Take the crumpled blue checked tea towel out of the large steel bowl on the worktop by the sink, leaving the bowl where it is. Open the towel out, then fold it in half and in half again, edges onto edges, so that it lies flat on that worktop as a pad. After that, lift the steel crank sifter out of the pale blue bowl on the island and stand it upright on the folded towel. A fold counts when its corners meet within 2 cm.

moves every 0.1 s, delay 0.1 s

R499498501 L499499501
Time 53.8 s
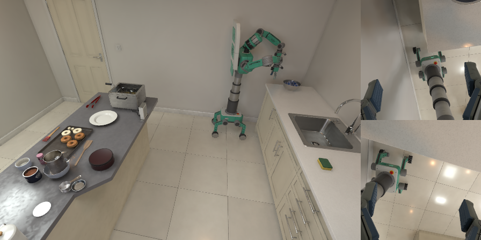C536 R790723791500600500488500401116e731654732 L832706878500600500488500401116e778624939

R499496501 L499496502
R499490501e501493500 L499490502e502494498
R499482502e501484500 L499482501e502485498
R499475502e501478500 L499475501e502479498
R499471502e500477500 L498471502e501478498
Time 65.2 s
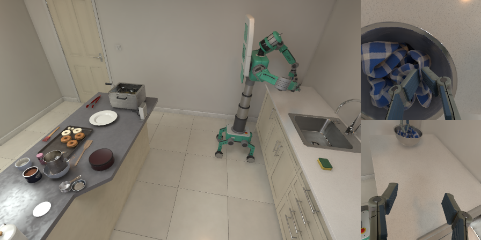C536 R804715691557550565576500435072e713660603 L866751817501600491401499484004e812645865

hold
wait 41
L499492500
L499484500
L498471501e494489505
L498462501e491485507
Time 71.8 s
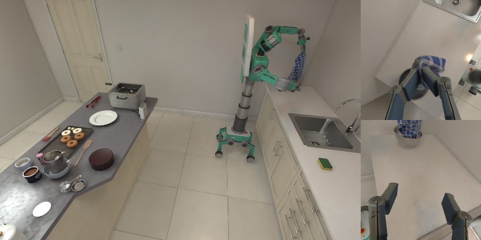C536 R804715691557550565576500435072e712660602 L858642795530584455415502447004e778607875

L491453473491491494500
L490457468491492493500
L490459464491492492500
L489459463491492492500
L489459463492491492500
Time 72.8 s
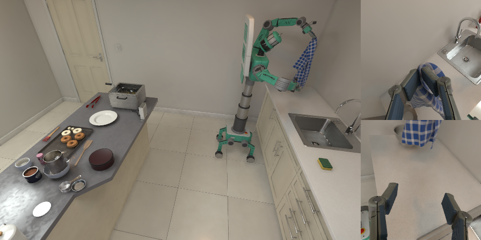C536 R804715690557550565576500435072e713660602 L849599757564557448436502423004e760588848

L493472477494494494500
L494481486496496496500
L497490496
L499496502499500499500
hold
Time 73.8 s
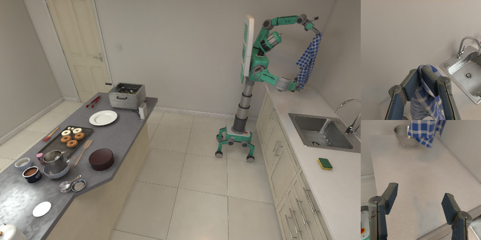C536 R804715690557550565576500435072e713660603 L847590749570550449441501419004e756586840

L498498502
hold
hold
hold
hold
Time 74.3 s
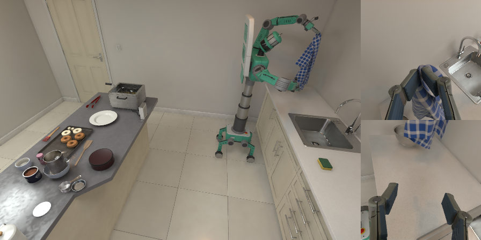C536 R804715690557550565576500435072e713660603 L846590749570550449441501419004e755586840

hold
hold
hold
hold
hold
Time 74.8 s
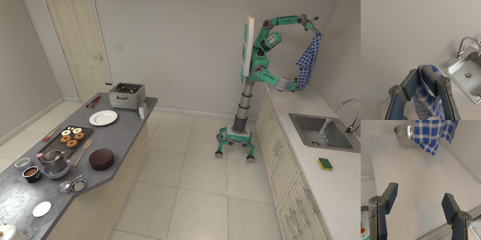C536 R804715690557550565576500435072e713660603 L846590749570550449441501419004e756586840

hold
hold
hold
hold
hold
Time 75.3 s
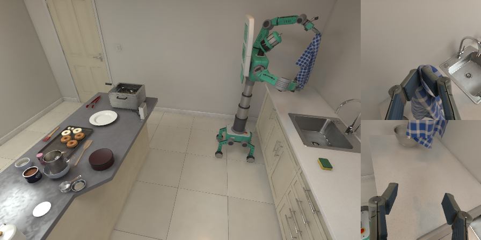C536 R804715690557550565576500435072e713660603 L846590749570550449441501419004e756586840

hold
hold
hold
hold
hold
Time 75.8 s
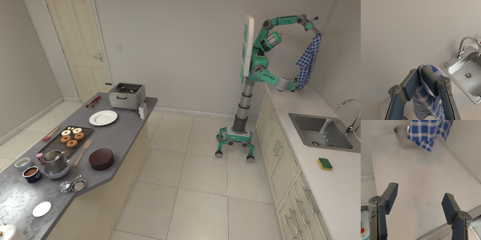C536 R804715690557550565576500435072e713660603 L846590749570550449441501419004e756586840

hold
hold
hold
hold
hold
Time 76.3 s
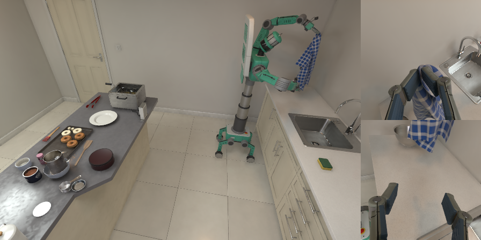C536 R804715690557550565576500435072e713660603 L846590749570550449441501419004e756586840

hold
hold
hold
hold
hold
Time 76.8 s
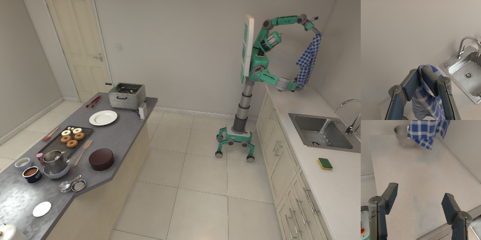C536 R804715690557550565576500435072e713660603 L846590749570550449441501419004e756586840

hold
hold
hold
hold
hold
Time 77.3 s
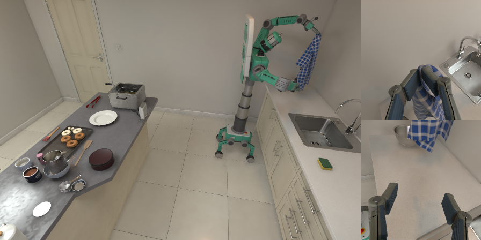C536 R804715690557550565576500435072e713660603 L846590749570550449441501419004e756586840

hold
hold
hold
hold
hold
hold
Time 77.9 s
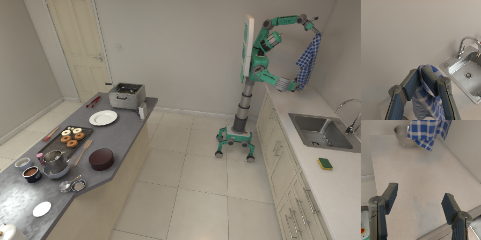C536 R804715690557550565576500435072e713660603 L846590749570550449441501419004e756586840

hold
hold
hold
hold
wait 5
R504501507501501499497
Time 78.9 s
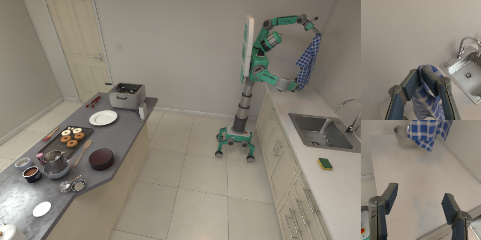C536 R804715690557550565576500435072e713660603 L846590749570550449441501419004e756586840

R510504512502501498500
R513507516503501497500
R515508517503501497500
R515509515504501496500
R515508515504501496500
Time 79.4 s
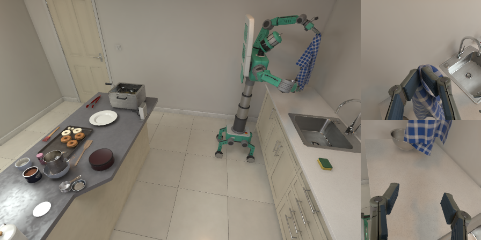C536 R812719697560544567575500433069e723668603 L847590750570550449441501419004e756586840

R518510518504501495500
R521511521505502495500
R524513523506502494497
R528514525507503493500
R531517528507503493500
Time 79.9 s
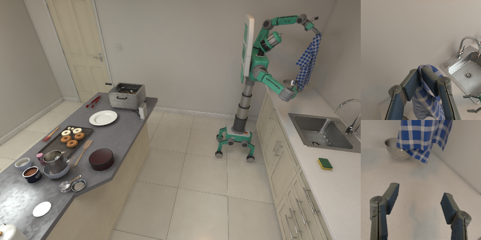C536 R824726708565532569573499432069e734691608 L847590749570550449441501419004e755586840

R533519531508503493500
R535518532508503492500e516569536
R534518530507503492500e512568542
R531517527507503493500e509558542
R523513521505502494500e507542535
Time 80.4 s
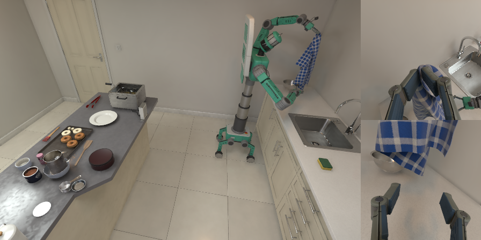C536 R841736723570514570570500429066e743723627 L847590750570550449441501419004e755586840

R515508515503502496500e504526525
R507503508502502498500
R501500503501501499500
hold
hold
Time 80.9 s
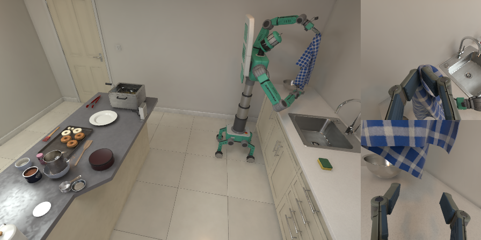C536 R846739727572509569569500428066e743730633 L846590749570550449441501419004e755586840

hold
R499498502
hold
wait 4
R502499505500500500497
R506500509500501500496
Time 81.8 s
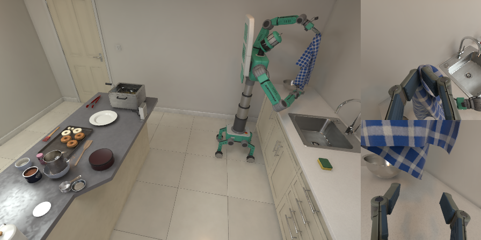C536 R846739727572509569569500428066e744730634 L846590749570550449441501419004e755586840

R512501515500502499500
R517503520500503499500e510520529
R520503523500504500500e510524536
R521504524499504500500e511521538
R521503523499504500500e513515536
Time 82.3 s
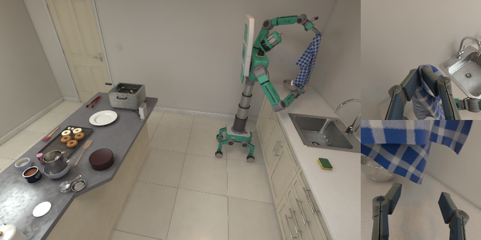C536 R854741736575509566566500425062e749739648 L847590749570550449441501419004e755586840

R520503522500504500500
R519503520
R518502518
R518500515
R516500514
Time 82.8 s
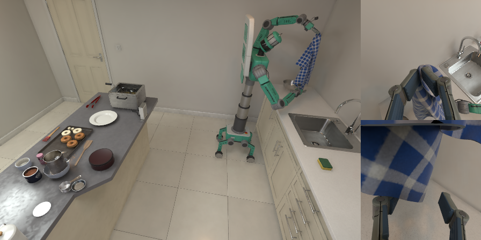C536 R865743746577508563563500422062e756741662 L847590750570550449441501419004e755586840

R511499511e511497515
R506499507
R502499503
hold
R499498500
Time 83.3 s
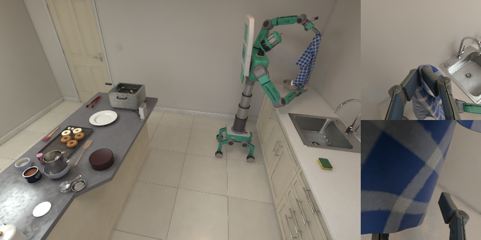C536 R870743750577508563563500422062e759741666 L847590750570550449441501419004e755586840

R499498500500500500460
R499498500500500500460
R498498500500500500460
R498499500500500500460
R499499500500500500465
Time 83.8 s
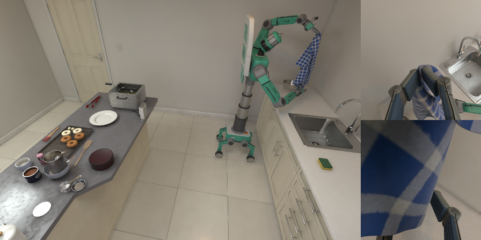C536 R870743750577509563563500422022e759741666 L847590750570550449441501419004e755586840

hold
hold
hold
R498498500
hold
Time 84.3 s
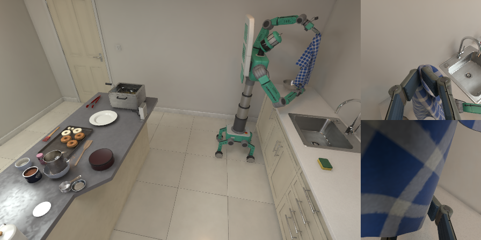C536 R870743750577509563563500422003e760740666 L847590750570550449441501419004e755586840

hold
hold
hold
hold
R499498500
R499498499
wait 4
R494495495498500501500 L496501504500500501500
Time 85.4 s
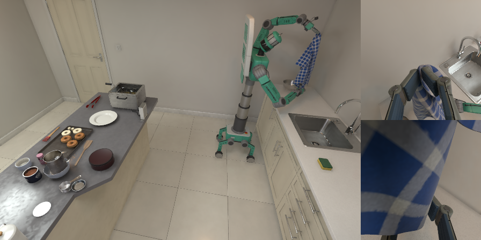C536 R870743750577509563563500422003e760740666 L847590750570550449441501419004e755586840

R490491487497499503500 L494504509502500502500e508503510
R483486475495498506500 L492508516503501504500e513505518
R478482466493497508500 L491513521505502506500e515507523
R474479461491496509500 L489516525506502507500e517510526
R472477459490495510500 L488517526506502508500e519512527
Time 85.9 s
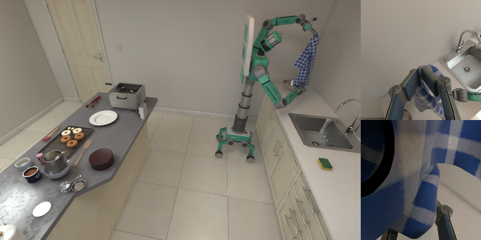C536 R863737738575521563565499424003e757733648 L844595757565557451439501421004e759588851

R471477458490495510500 L488516527506502508500e521514526
R472476457491495510500 L488516527506502508500e522515525
R472477457491495511500 L489517527506501508500e522517523
R471476457490495511500 L489517527506501508500e520517521
R471477457490495511500 L488517527506502508500e517516519
